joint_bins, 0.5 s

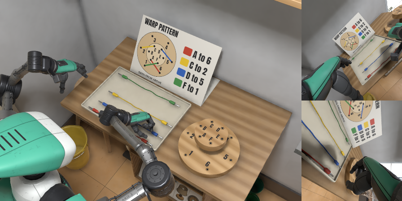R joints 115 21 -97 108 -126 103 -117, 531 -55 111, 8 -54 -84, 99 14 0, 12, tips 15 28 123, 16 66 124, 6 44 74, -10 40 66, -22 39 59. L joints 81 63 -19 130 80 -116 49, 418 255 275, 0 0 -100, -100 0 0, 96, tips 15 12 123, 21 -106 124, 4 -106 125, -13 -107 122, -28 -104 102. Torso joints 153. Base. Camera 60 -647 1356, 38 45 -80, 72 -69 -5

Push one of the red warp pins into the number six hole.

125 93 100 103 124 124 135 46 128 128 128 128 128 128 128 128 129 128 128 128 128 128 128 124 129 127 129 126 131 128 255 128 128 128 128 128 128 128 128 128 128 128 128 128 128 128 131 128 128 128
